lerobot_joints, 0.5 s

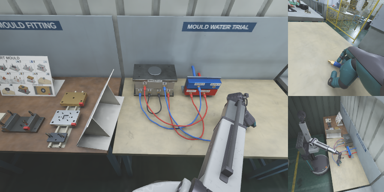R joints 33 78 146 -40 -77 130, 529 -468 30, 26 -28 -92, -82 -56 -6, 15, tips 17 24 104, 17 71 105, 7 36 86, -9 31 78, -18 32 70. Torso joints 695. Base. Camera 32 172 823, 66 1 -75, 2 -100 0
{"j1.pos": 33.3, "j2.pos": 78.1, "j3.pos": 146.1, "j4.pos": -40.4, "j5.pos": -76.9, "j6.pos": 129.6, "grip.pos": 16, "thumb_x.pos": 17.2, "thumb_y.pos": 23.8, "thumb_z.pos": 104.0, "index_x.pos": 17.3, "index_y.pos": 71.4, "index_z.pos": 105.1, "middle_x.pos": 6.7, "middle_y.pos": 36.4, "middle_z.pos": 86.0, "ring_x.pos": -8.9, "ring_y.pos": 31.1, "ring_z.pos": 78.1, "little_x.pos": -18.1, "little_y.pos": 32.1, "little_z.pos": 69.9, "t1.pos": 694.8, "forward.pos": 0.0, "left.pos": 0.0, "turn_left.pos": 0.0}

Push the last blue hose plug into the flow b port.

{"j1.pos": 35.2, "j2.pos": 75.5, "j3.pos": 138.9, "j4.pos": -40.5, "j5.pos": -73.5, "j6.pos": 129.2, "grip.pos": 16, "thumb_x.pos": 17.4, "thumb_y.pos": 23.4, "thumb_z.pos": 104.7, "index_x.pos": 17.3, "index_y.pos": 71.2, "index_z.pos": 105.1, "middle_x.pos": 6.6, "middle_y.pos": 35.7, "middle_z.pos": 86.1, "ring_x.pos": -8.9, "ring_y.pos": 31.0, "ring_z.pos": 77.4, "little_x.pos": -18.3, "little_y.pos": 32.6, "little_z.pos": 70.1, "t1.pos": 694.8, "forward.pos": -0.1, "left.pos": 0.0, "turn_left.pos": 0.0}
